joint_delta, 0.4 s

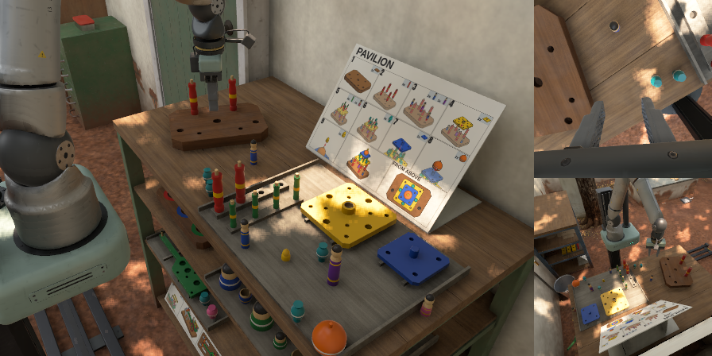R joints -43 16 -29 117 10 49 39, 442 134 1050, 0 0 -100, -49 -87 0, 42. Torso joints 572. Base. Camera -2 -743 1533, 46 67 -59, 83 -56 0

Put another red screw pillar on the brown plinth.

R560474515533477489295500 B500500500
